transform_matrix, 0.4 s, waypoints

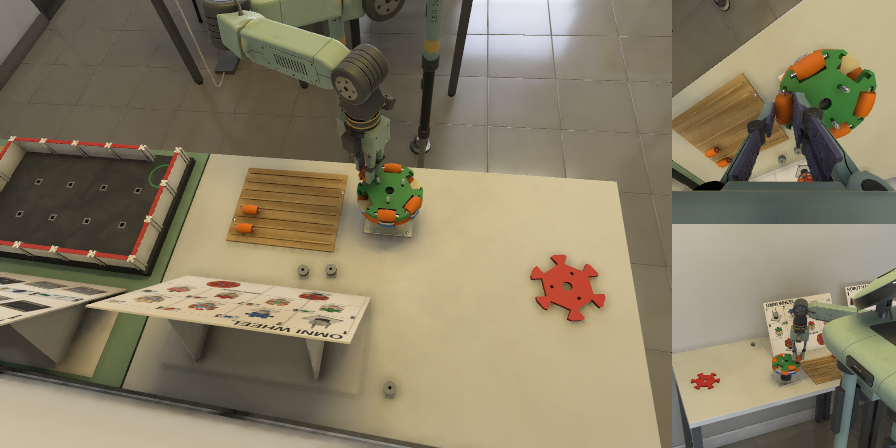R 653 31 135, 0 0 -100, 50 87 0, 22. Base. Camera 1153 135 838, -45 -18 -88, -17 98 -12
matrix: -0.865 0.501 -0.002 0.653 0.501 0.865 -0.004 0.031 0.000 -0.004 -1.000 0.135; gripper: 0.022
base: 0.000 0.000 0.000

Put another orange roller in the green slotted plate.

matrix: -0.865 0.502 -0.003 0.654 0.502 0.865 0.000 0.030 0.002 -0.001 -1.000 0.130; gripper: 0.000
